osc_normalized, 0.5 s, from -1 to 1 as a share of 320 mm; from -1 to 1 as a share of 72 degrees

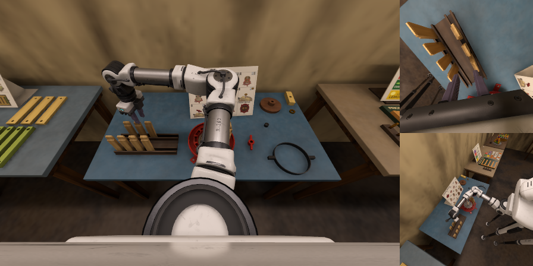R 682 285 972, -1 -1 -100, 96 -29 -1, 32. Base. Head 0 54. Camera 243 0 1465, 58 0 -81, 0 -100 0

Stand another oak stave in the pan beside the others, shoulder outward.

[0.057, 0.247, -0.069, 0.001, -0.001, 0.173, 0.42, 0.000, 0.000, 0.000, 0.000, 0.000]
